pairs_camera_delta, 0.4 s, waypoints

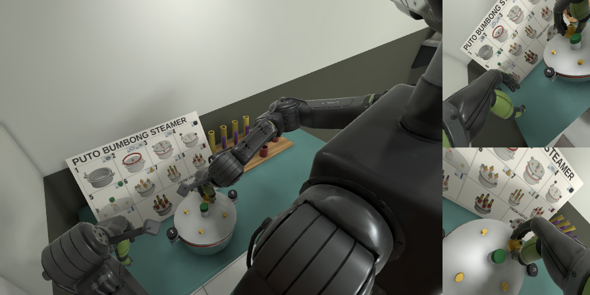R -42 152 694, 6 78 62, -49 -52 70, 22, tips 10 28 124, 25 63 125, 7 68 126, -11 44 55, -21 42 51. L -217 239 521, 5 78 62, 35 57 -75, 41, tips 15 -19 124, 23 -75 125, 6 -75 125, -10 -40 66, -22 -39 60. Base. Camera 1470, -6 -78 -62

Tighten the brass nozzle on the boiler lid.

R: position x=+1 y=-1 z=+0 rotation rx=-0.1 ry=+0.3 rz=+0.1 grip=+9 thumb thumb_x=+0 thumb_y=-6 thumb_z=+0 index index_x=+0 index_y=+6 index_z=+0 middle middle_x=+0 middle_y=+6 middle_z=+0 ring ring_x=+0 ring_y=+0 ring_z=+0 little little_x=+0 little_y=+0 little_z=+0 | L: position x=+0 y=+0 z=+0 grip=+1 thumb thumb_x=+0 thumb_y=+0 thumb_z=+0 index index_x=+0 index_y=+1 index_z=+0 middle middle_x=+0 middle_y=+0 middle_z=+0 ring ring_x=+0 ring_y=+0 ring_z=+0 little little_x=+0 little_y=+1 little_z=+0 | base forward=+0 left=+0 turn_left=+0.0
